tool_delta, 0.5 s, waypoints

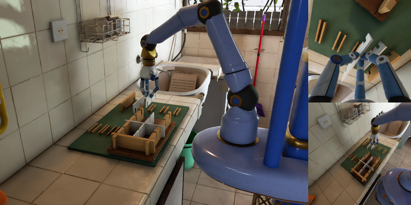R -26 490 1271, 0 100 0, -96 -1 29, 0, tips 0 -10 146, 6 5 144, -4 5 145. Base. Camera 592, 0 38 92, 100 0 0

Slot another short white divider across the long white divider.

R564482451501501457529t500527481i474483476m528481473 B500500500
